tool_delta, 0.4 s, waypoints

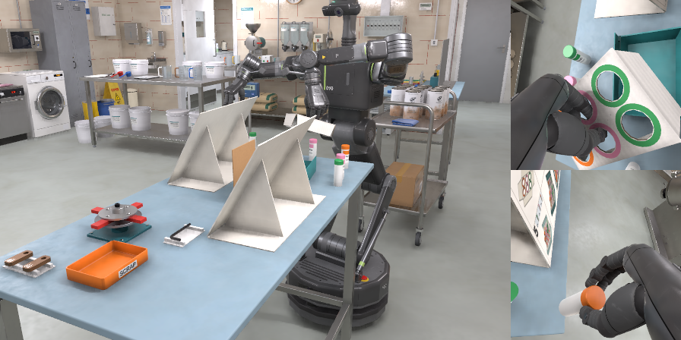R -90 338 1970, 0 100 0, -78 0 -63, 23, tips 16 28 124, 24 65 125, 7 66 125, -10 43 56, -22 42 51. L 201 328 1651, -7 92 38, -29 -39 88, 0, tips 15 -42 123, 16 -54 125, 7 -44 65, -10 -43 57, -22 -41 53. Base. Camera 1380, 0 30 95, 100 1 0

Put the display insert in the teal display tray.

R500500500500500500485t501517495i499494498m500491496r500499501l500500500 L538474495482508450500t501495498i501504498m500500500r500500500l501500499 B500500500
